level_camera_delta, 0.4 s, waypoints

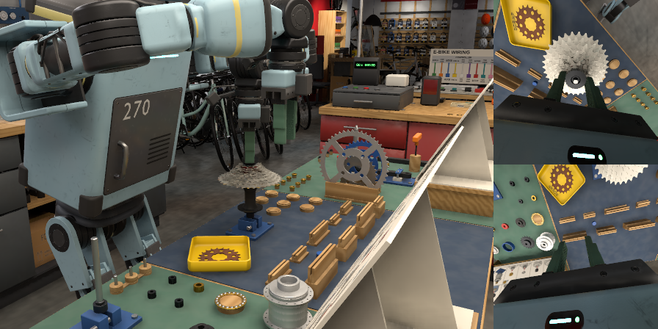R 71 179 878, 0 100 0, 46 0 89, 35. L 6 265 1072, 0 100 0, 4 0 100, 37. Camera 451, 0 26 97, 100 0 0

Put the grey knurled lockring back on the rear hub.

R500500500500500500510 L501502502500598500463
